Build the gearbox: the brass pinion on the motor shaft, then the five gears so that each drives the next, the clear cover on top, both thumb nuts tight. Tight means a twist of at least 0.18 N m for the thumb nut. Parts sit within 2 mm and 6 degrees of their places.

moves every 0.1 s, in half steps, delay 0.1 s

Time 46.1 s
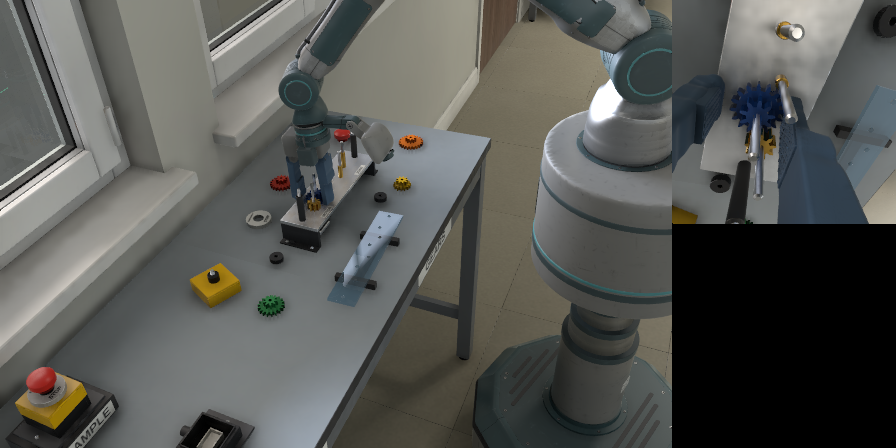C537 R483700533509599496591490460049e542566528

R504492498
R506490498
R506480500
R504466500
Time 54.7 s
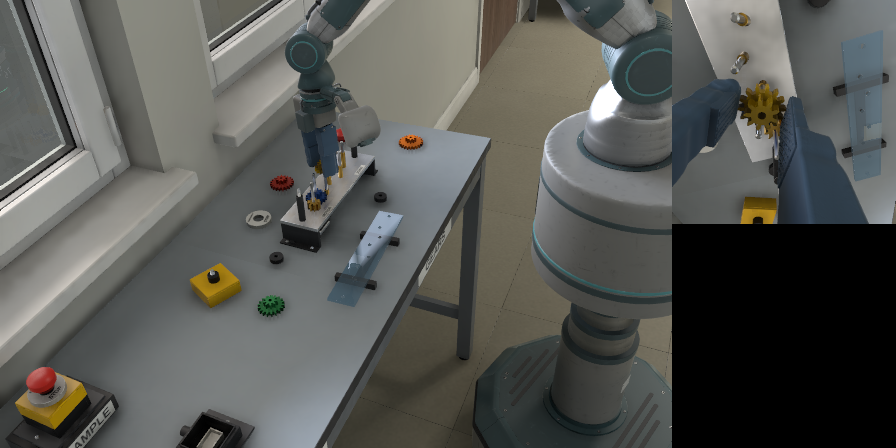C537 R486686536506599491556489418037e550556530

R504508502
R502508500
R502510500
R502510502
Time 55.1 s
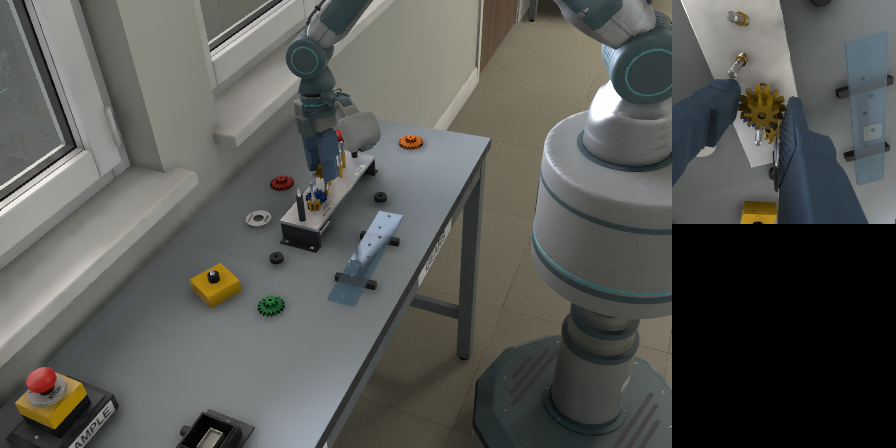C537 R486688536506599491556489418037e549557530

R504510502
R504508502
R504510502
R504510502
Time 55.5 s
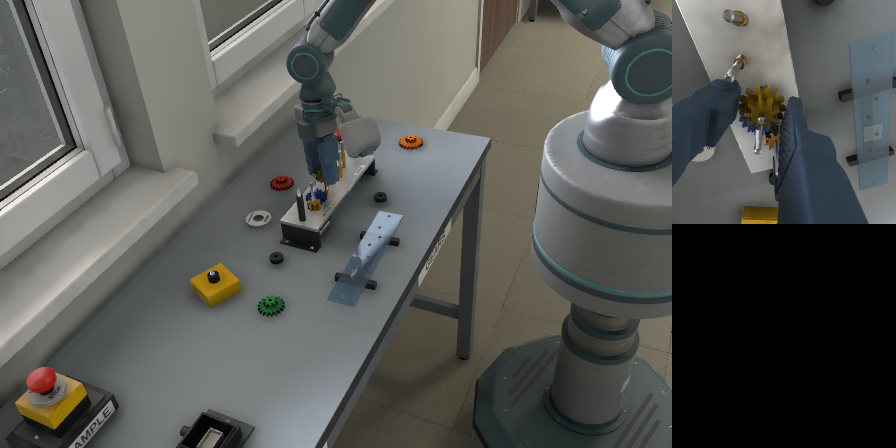C537 R486690536506599491556489418037e548558531

R502510502
R502508500
R504510500
R504510502
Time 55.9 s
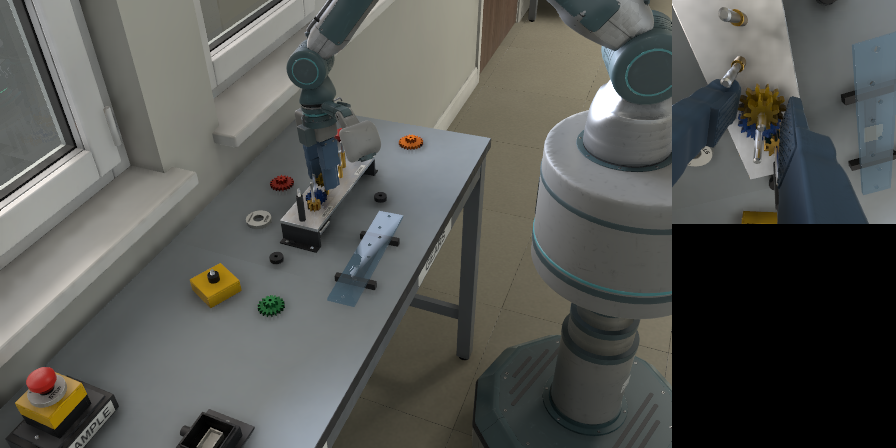C537 R486693536506599491556489418037e547560531

R504510502
R504508502
R502508502
R502510502
